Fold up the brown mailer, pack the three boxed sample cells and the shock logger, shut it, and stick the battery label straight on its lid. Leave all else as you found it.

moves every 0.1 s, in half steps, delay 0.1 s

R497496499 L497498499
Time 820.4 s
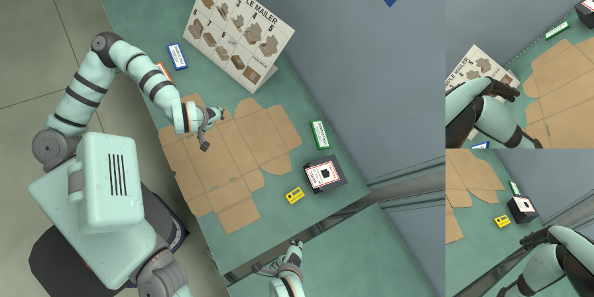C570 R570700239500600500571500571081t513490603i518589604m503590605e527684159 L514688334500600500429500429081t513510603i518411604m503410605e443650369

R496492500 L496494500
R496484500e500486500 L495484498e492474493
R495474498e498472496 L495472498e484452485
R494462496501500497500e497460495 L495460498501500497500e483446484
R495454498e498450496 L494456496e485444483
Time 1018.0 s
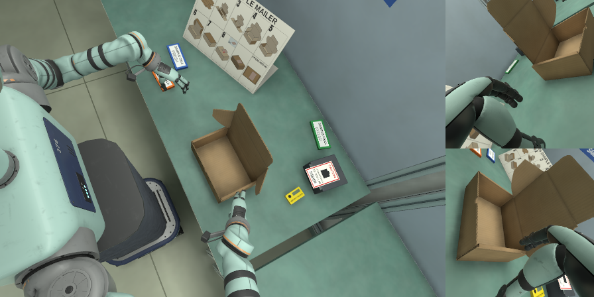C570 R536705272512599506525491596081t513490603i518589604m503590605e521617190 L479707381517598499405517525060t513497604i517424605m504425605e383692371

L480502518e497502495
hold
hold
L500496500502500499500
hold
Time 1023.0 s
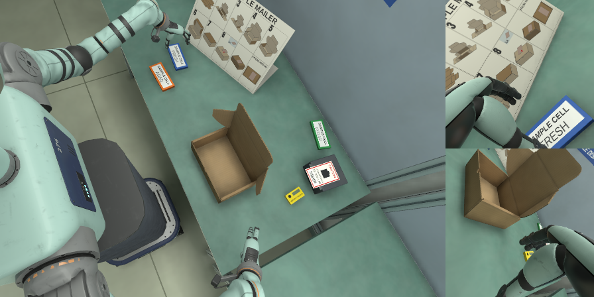C570 R545708244515599508531488594081t513490603i518589604m503590605e474690184 L481720439500600500407500464074t513504604i517418605m504418605e406685383

hold
hold
L497496499
L495494498
hold
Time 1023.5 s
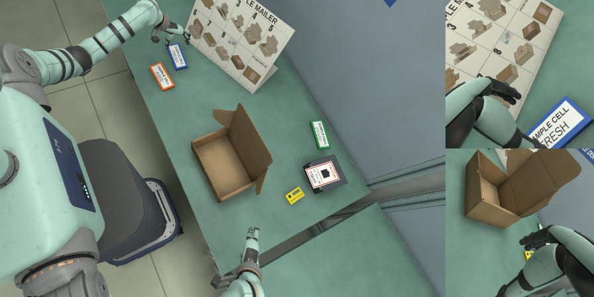C570 R545708244515599508531488594081t513490603i518589604m503590605e474690184 L481720438500600500407500464074t513504604i517418605m504418605e406685383

L497496499
hold
L500500500
L498522501
L496548500
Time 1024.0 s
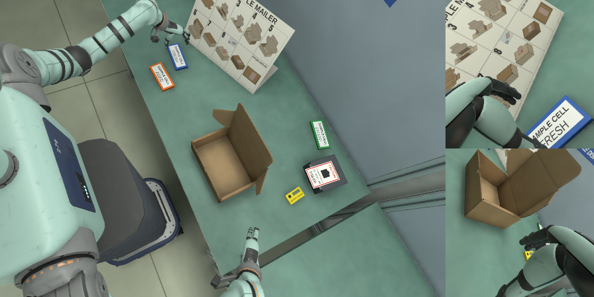C570 R545708244515599508531488594081t513490603i518589604m503590605e474690184 L481721439500600501407500464074t513504604i517418605m504418605e406685383

L496556500
L497552499500502500500
L497544499
L497536499
L499518498
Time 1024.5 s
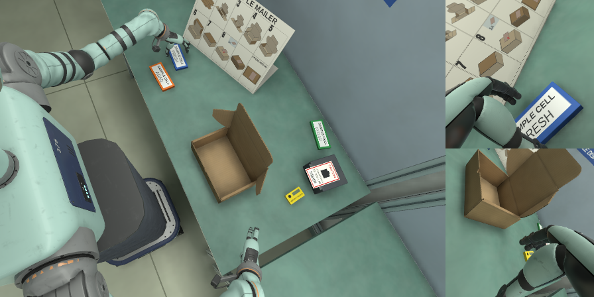C570 R545708244515599508531488594081t513490603i518589604m503590605e474690184 L481735439500600500406500465074t513504604i517418605m504418605e408687381

L499504498
hold
hold
hold
hold
L497502499t500494500i500506500m500506500
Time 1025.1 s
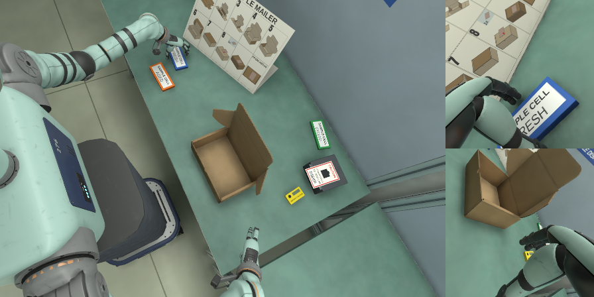C570 R545708244515599508531488594081t513490603i518589604m503590605e474690184 L481737439500600500406500465074t513504604i517418605m504418605e408687381

L497508499
L499508498t500494500i500506500m500506500
Lt500495500i500506500m500505500
L498498501t500494500i500506500m500505500
Lt500495500i500506500m500505500
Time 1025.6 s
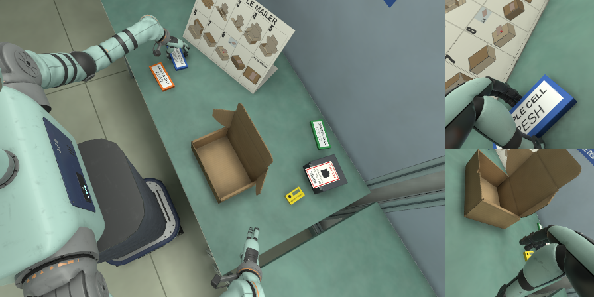C570 R545708244515599508531488594081t513490603i518589604m503590605e474690184 L481739439500600500406500465058t513496604i517426605m504426605e408687380

Lt500495500i500506500m500505500
Lt499499500i500501500m500500501
Lt500491500i500505500m500502500
Lt500483499i500510500m500504500
Lt501477497i500514499m500506499
Lm500507499
Li500515498m500508499
hold
L499494498
L499468498
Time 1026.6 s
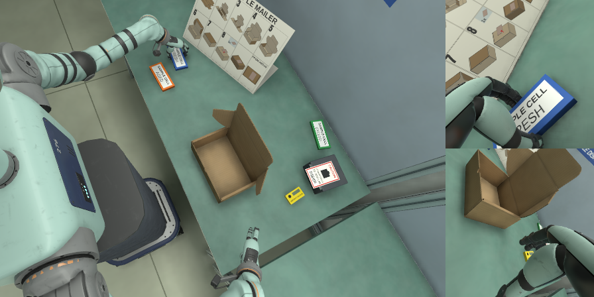C570 R545708244515599508531488594081t513490603i518589604m503590605e474690184 L481739439500600500406500465051t513492604i518429605m504429605e408687380

L498438496
L497424488e484500503
L494422478500502500500e482502500
L493430457501512497500
L492442437505526496500
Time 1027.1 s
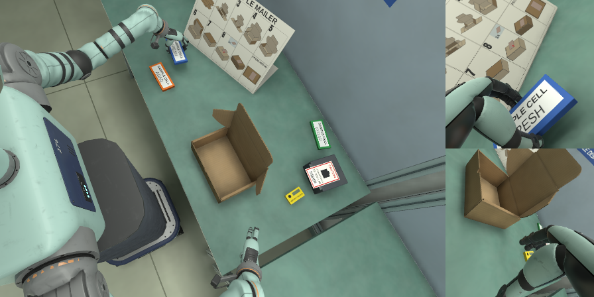C570 R545708244515599508531488594081t513490603i518589604m503590605e474690184 L480725436500600501406500465051t513493604i518430605m504429605e404687381

L488458419506534495500t502478497
L487468407506538493500
L486474400504538494500
L485476399504538494500
L484476397506538493500e461512474
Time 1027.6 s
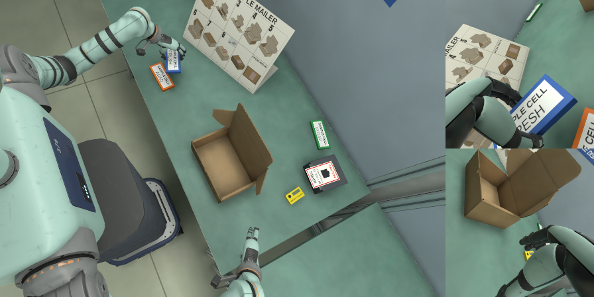C570 R545708244515599508531488594081t513490603i518589604m503590605e474690184 L478714415506600506400506495051t513493604i518430605m504429605e392690376

L484474397505538491500e466510474
L485474399504538494500e469506481
L486478405504536494500e475504485
L491486440500522496500
L497492479499508498500
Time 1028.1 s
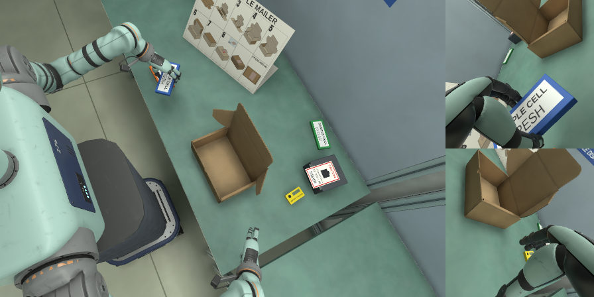C570 R545708244515599508531488594081t513490603i518589604m503590605e474690184 L475708387515598509405512529051t513493604i518430605m504429605e383693370

hold
hold
L521498461497488504500
L544500420495476504500e543530460
L552498405495472504500e557538442
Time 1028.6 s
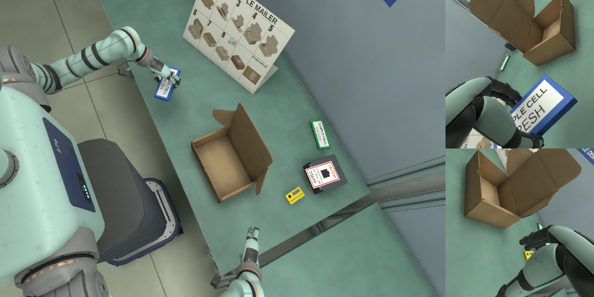C570 R545707244515599508531488594081t513490603i518589604m503590605e474690184 L478708379514599508404511526051t513493604i518430605m504429605e387696366

L552496405495470504500e561534438
L552496405495470503500e565530432
L551496407495472503500e564524430
L549496408495472504500e563512455
L550496410495472504500e564500481
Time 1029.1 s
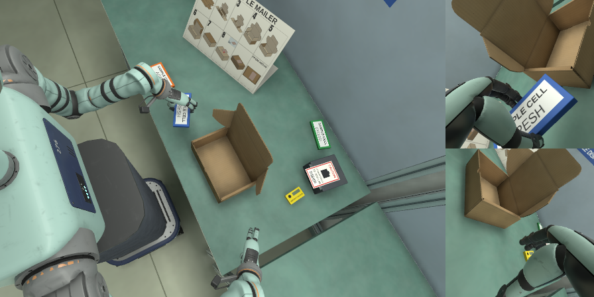C570 R545708244515599508531488594081t513490603i518589604m503590605e474690184 L492708356508599506400508501051t513493604i518430605m504429605e402702352

L554498413495472503500e569492492
L560500416495474503500e579486494
L568504424495476503500e589478496
L575506429495476503500e593470496
L577506433495476503500e599460493
